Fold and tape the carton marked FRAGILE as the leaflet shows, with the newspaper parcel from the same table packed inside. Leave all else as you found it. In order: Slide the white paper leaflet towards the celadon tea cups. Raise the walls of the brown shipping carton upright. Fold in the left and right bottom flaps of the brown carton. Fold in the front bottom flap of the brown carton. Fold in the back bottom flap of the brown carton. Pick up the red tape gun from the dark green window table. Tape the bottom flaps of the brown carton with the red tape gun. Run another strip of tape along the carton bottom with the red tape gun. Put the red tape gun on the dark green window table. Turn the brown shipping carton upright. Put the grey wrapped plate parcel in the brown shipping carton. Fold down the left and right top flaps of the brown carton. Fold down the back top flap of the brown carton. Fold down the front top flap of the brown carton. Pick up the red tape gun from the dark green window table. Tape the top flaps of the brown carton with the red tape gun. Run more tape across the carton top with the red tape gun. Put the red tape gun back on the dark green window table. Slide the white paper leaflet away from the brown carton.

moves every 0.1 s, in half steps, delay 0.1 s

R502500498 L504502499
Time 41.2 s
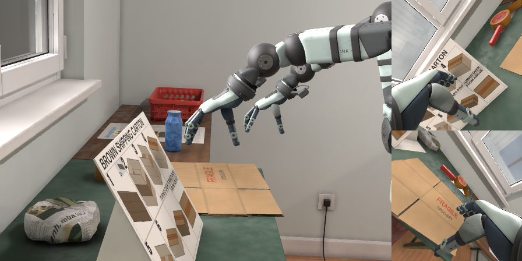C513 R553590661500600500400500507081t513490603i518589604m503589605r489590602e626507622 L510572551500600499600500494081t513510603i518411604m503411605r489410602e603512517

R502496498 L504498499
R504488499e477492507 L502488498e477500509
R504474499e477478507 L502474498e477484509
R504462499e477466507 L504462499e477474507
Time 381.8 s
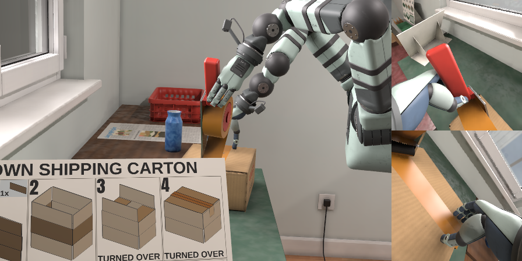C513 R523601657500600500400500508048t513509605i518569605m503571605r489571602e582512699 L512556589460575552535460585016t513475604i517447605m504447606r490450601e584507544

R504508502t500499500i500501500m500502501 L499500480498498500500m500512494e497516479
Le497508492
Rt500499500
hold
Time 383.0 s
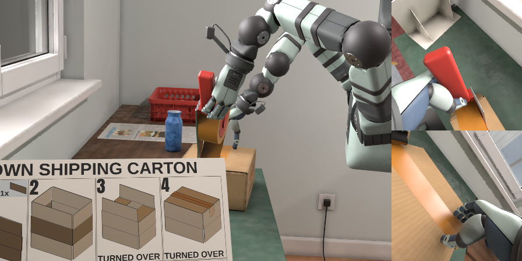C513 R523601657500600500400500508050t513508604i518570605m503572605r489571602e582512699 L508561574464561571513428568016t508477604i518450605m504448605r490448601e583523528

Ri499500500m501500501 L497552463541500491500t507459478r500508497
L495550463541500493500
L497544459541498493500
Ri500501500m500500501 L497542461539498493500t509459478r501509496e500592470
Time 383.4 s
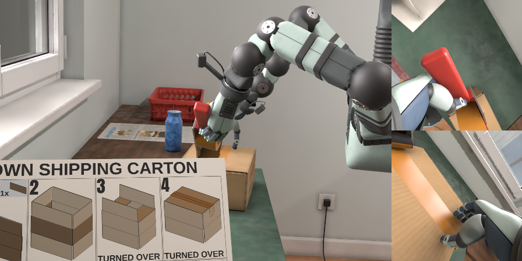C513 R523601657500600500400499509050t513507604i517570605m504571605r489571602e582512699 L507573565467535588507408539016t508477604i518450605m504447605r489447601e584542517

L494542465539500493500e497584479
Rt500501501 L492552467543500493500
L492562469547500492500
L496568469547500492500t511459478r501509496
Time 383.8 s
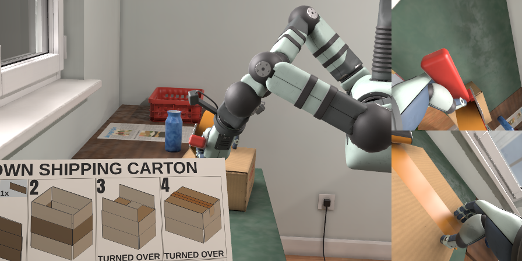C513 R523601657499600500400499509051t513508605i517571605m503571605r489571602e582512699 L505582559468512594502401513016t507476604i518450605m504447605r489447601e585558514

L498564469543500493500
L498550469533498494500
L499536474521498497500
L499528476514500498500
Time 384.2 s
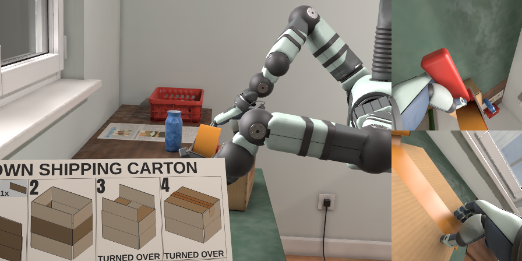C513 R523601657500600500400500509050t513508605i517571605m503571605r489571602e582512699 L504594552468487594497401485016t509476604i518450605m504447605r490447601e586563513

Rt500501499 L501528478514500498500t511459478
L502530486510500497500
L505530495
L506530499
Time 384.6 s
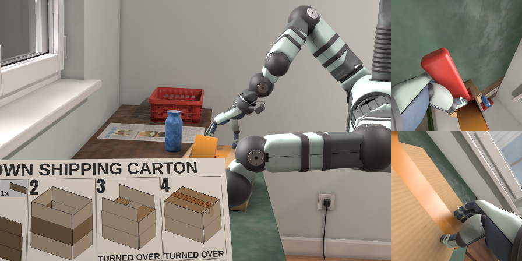C513 R523601657500600500400500509050t513509604i517571605m503571605r489571602e582512699 L503601547468480593496403478016t510476604i518449605m504447605r490447601e584563514

Rt500499500 L506528501
L508516501t511460477
hold
hold
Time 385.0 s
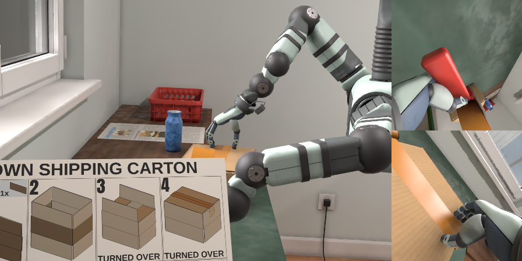C513 R523601657499600501400499509050t513509604i517571605m503571605r489571602e582512699 L504606547468481593496403478016t512476605i518449605m504447605r490448600e584564514

hold
hold
hold
hold
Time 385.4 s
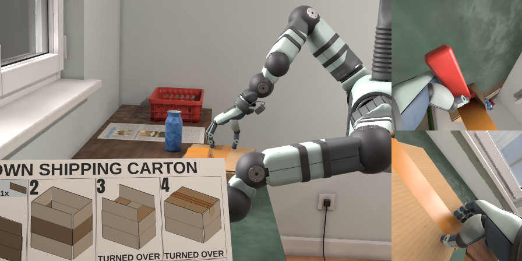C513 R523601657499600500400499509050t513508604i517571605m503571605r489571602e582512699 L504606547468481593496403478016t515476605i518448605m504448605r490451599e584564514

L508494503t505459477i499526486
hold
Rt500499501
hold
